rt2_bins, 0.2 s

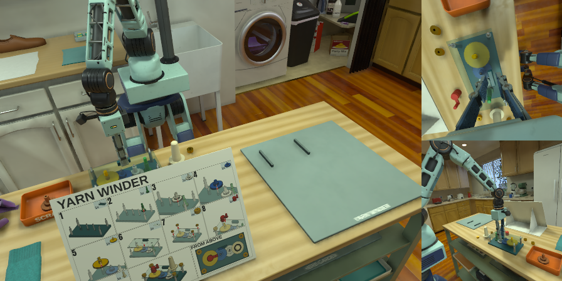R 428 -195 92, 0 0 -100, -100 -5 0, 25. Base. Camera 1270 -192 740, -74 28 -61, 39 92 -6

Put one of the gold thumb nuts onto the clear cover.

0 136 124 143 128 128 148 208 128 128 128
